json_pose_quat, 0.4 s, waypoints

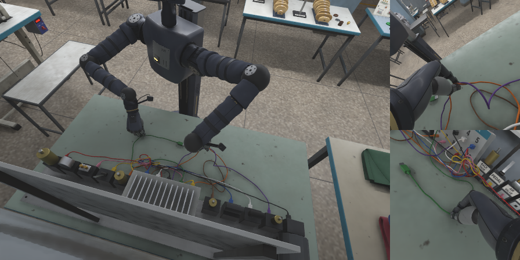R 416 143 15, -12 13 -98, 71 71 0, 0, tips 13 44 125, 17 49 125, 6 45 63, -10 43 56, -22 42 51. L 287 470 89, -7 16 -98, 91 42 0, 0, tips 16 -40 126, 18 -51 126, 7 -44 65, -10 -42 58, -21 -41 52. Base. Camera 684 677 862, -46 -34 -82, -65 76 5
{"right": {"position": [0.416, 0.143, 0.015], "rotation": [0.081, -0.381, -0.920, -0.036], "gripper": 0.000, "thumb": [0.013, 0.044, 0.125], "index": [0.017, 0.049, 0.125], "middle": [0.006, 0.045, 0.063], "ring": [-0.010, 0.043, 0.056], "little": [-0.022, 0.042, 0.051]}, "left": {"position": [0.287, 0.470, 0.089], "rotation": [0.074, -0.537, -0.839, -0.046], "gripper": 0.000, "thumb": [0.016, -0.040, 0.126], "index": [0.018, -0.051, 0.126], "middle": [0.007, -0.044, 0.065], "ring": [-0.010, -0.042, 0.058], "little": [-0.021, -0.041, 0.052]}, "base": [0.000, 0.000, 0.000]}

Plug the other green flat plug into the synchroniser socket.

{"right": {"position": [0.435, 0.096, 0.010], "rotation": [0.081, -0.383, -0.920, -0.032], "thumb": [0.017, 0.060, 0.119], "index": [0.020, 0.033, 0.118], "little": [-0.021, 0.041, 0.051]}, "left": {"thumb": [0.016, -0.051, 0.122], "index": [0.019, -0.042, 0.122], "little": [-0.021, -0.041, 0.053]}}
